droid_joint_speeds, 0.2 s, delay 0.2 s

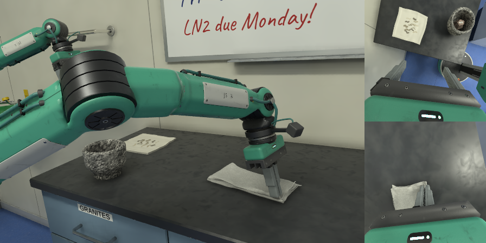R joints -30 123 2 68 114 -73 -94, 526 -767 876, -6 -25 -97, -98 18 1, 2. L joints 118 15 -86 69 -60 93 -25, 620 -18 1106, 2 -31 -95, -100 -8 0, 100. Torso joints 428. Camera -113 -935 1228, 81 52 -26, 52 -85 -8

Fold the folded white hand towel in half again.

[0.30, -0.07, -0.16, 0.20, -0.11, -0.04, 0.07, 0.86, 0.00, 0.00, 0.00, 0.00, 0.00, 0.00, 0.00, 0.09, 0.000]
